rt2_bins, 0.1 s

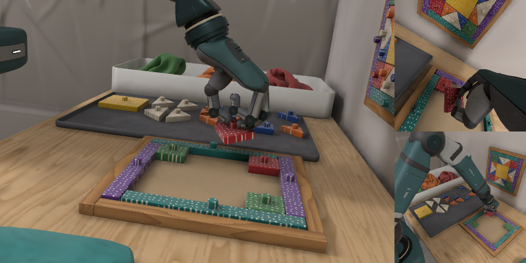R 597 -63 869, -6 13 -99, 95 -31 -10, 2, tips 18 34 106, 18 57 108, 6 44 68. Base. Camera 586 -661 1033, -7 96 -28, 99 10 9

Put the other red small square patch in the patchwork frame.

0 114 110 127 131 127 110 255 128 128 128 128 128 128 128 128 128 128 128 128
